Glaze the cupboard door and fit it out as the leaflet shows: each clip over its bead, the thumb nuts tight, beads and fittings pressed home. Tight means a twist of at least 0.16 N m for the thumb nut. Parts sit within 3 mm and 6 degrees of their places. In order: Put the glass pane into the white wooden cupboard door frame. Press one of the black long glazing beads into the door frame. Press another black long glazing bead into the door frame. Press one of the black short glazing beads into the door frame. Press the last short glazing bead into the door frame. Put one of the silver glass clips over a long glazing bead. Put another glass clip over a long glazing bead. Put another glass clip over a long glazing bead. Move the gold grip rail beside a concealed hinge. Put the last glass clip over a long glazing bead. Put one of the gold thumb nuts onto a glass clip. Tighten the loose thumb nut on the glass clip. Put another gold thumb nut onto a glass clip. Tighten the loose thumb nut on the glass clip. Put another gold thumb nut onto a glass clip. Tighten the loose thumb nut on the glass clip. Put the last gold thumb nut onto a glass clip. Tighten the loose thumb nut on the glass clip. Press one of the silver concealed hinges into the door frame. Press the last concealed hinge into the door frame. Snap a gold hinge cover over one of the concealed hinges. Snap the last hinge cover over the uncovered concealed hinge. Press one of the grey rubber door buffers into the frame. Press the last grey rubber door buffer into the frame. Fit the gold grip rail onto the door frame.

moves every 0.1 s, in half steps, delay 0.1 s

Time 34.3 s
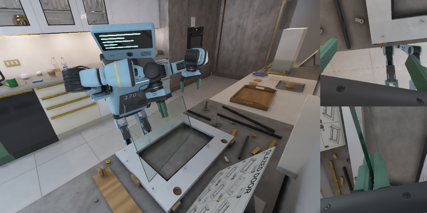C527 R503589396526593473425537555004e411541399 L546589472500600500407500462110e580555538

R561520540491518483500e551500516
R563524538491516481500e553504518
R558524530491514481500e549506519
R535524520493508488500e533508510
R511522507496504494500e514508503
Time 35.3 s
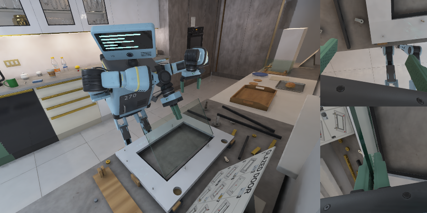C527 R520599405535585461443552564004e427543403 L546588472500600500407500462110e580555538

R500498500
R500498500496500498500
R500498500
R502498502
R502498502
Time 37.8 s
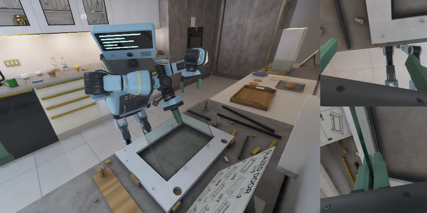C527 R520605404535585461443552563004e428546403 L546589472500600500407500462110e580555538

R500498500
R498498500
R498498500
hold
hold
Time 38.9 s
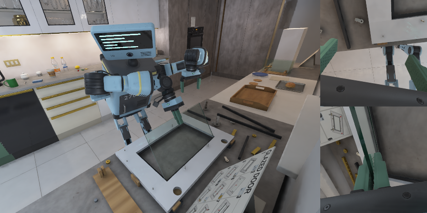C527 R521606404535585461443553563004e429547402 L546589472500600500407500462110e580555538

R502502498500500500508
R500502500500500500516
hold
hold
hold
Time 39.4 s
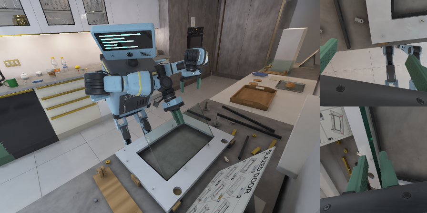C527 R521606404536585461443553563026e429547402 L545588472500600500407500462110e580555538

R500502498500500500520
hold
R502502498
hold
R502502498500500500524
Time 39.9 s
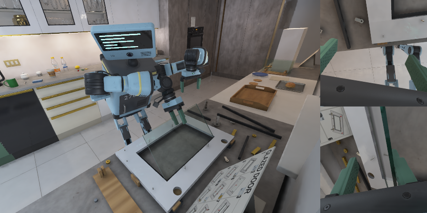C527 R521606404536585461443553563050e429547402 L545588472500600500407500462110e580555538

hold
R502504498500500500535
R502504498
R502506498
R498508502
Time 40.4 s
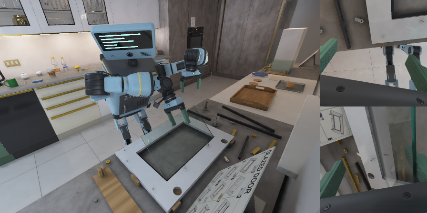C527 R521607403536585461443553563101e429548402 L545588472500600500407500462110e580555538

R494512504
R493514509
R491518511
R489520515
R487524515
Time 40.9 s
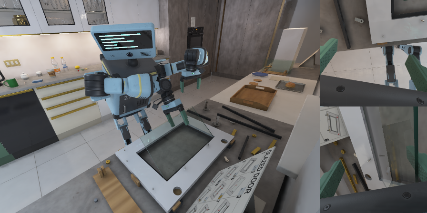C527 R520610405536585461443553563100e429549402 L545588472500600500407500462110e580555538

R487524515
R487524513e498502498
R487524513e500500500
R487524513
R487526515
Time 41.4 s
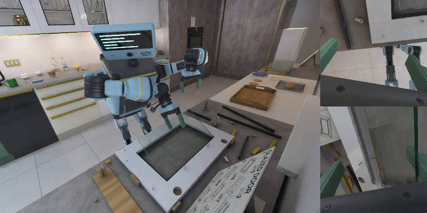C527 R516616409536584460443554563100e428550401 L546588472500600500407500462110e580555538

R489526513
R489526513
R491524511
R491526511
R493528509
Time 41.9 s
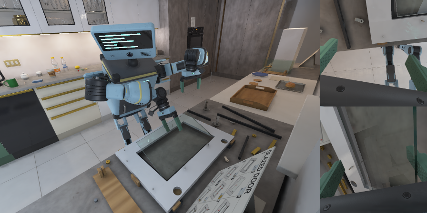C527 R513624412536584460443554562100e428553400 L546588472500600500407500462110e580555538

R493526509
R494524506
R494522506
R496520504
R496516504
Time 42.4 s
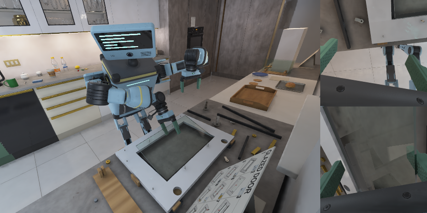C527 R511631414536584460443554563100e429557400 L546588472500600500407500462110e580555538

R496512502
R498506502
hold
hold
R500498502502500502500
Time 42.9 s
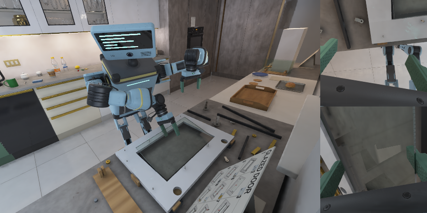C527 R511634415536584460443554562100e430559399 L546588472500600500407500462110e580555538

R498500502504500504500
R498500504506500506500
R496500504509500507500
R496500506506500506500
R496502504506500506500
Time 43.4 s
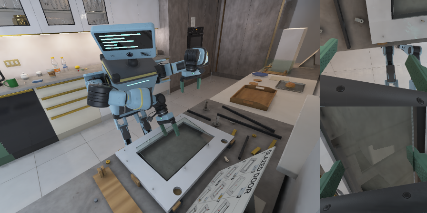C527 R510634416533587464441549565100e430559399 L546588472500600500407500462110e580555538

R494502506506500506500
R494500504506500506500
R496500504506500506500
R496500502506500506500
R496502504
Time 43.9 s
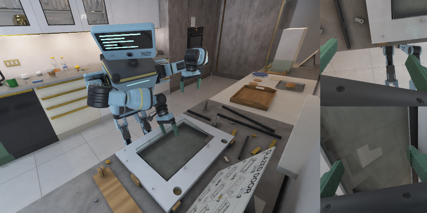C527 R509635417529590469439543567100e430560399 L546588472500600500407500462110e580555538

R496502504504500504500e502494502
R498502504506500506500
R498500502506500506500
R498500502504500506500
R498500500504500504500
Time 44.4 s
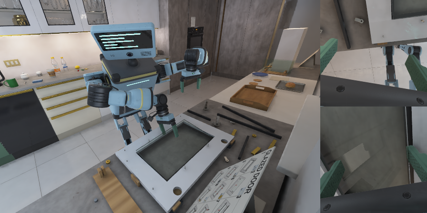C527 R508636418525593473438537569100e430559399 L546589472500600500407500462110e580555538

R498500502504500504500
R496500502504500504500
R496500504504500504500
R494500504
hold
R494500506
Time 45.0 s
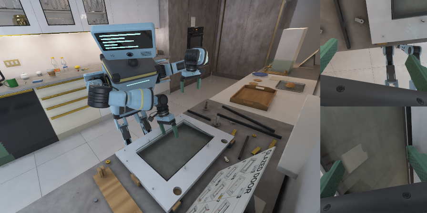C527 R508636418524594474437535569100e430560399 L546589472500600500407500462110e580555538

R492500507
hold
R493500509
R491500509
hold
R491500511
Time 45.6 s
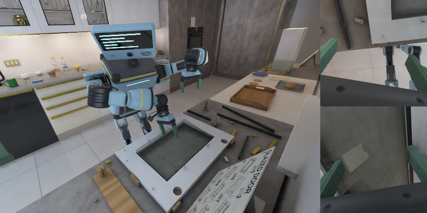C527 R508636418524593474437536569099e430560399 L546589472500600500407500462110e580555538

hold
R491500511
R491500511
R491500511
hold
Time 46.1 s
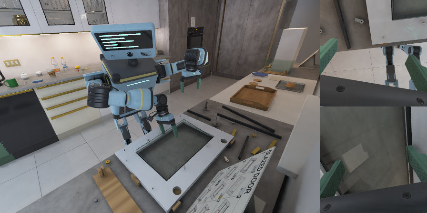C527 R508636419524593474437536569099e430560399 L546589472500600500407500462110e580555538

R489500513
hold
hold
R493500509
R494500506
R496498502
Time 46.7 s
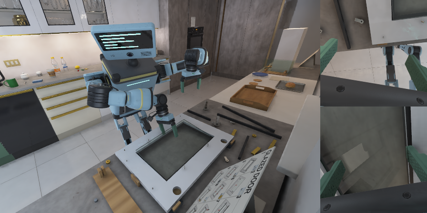C527 R508636419525593473437536569099e429560399 L546589472500600500407500462110e580555538

R500498500
R500494500
hold
R498492500
hold
hold
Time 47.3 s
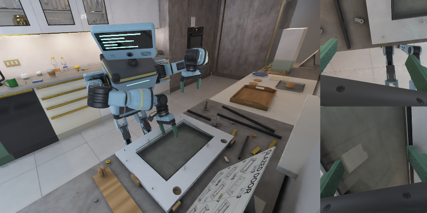C527 R508636418524594474437535569101e430560399 L546589472500600500407500462110e580555538

R498492502502500502500
R500496500500500500500
R500496500498500500500
R502496500498500498500
R502496500496500498500
